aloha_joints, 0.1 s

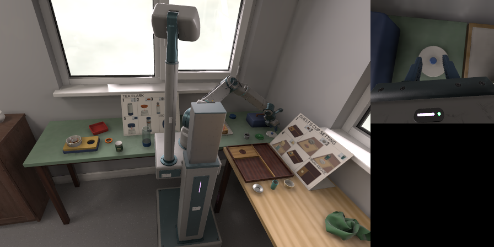R joints 42 71 -51 77 -93 -33 -49, 292 -697 70, 12 -53 -84, -97 -24 1, 42. Torso joints 501. Base. Camera -834 230 917, 81 -16 -56, -15 -99 7
[0.742, 1.246, -0.892, 1.352, -1.616, -0.568, -0.860, 0.38, 0.501, 0.000, 0.000, 0.000]

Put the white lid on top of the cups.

[0.768, 1.302, -0.860, 1.307, -1.579, -0.537, -0.880, 0.38, 0.501, 0.000, 0.000, 0.000]
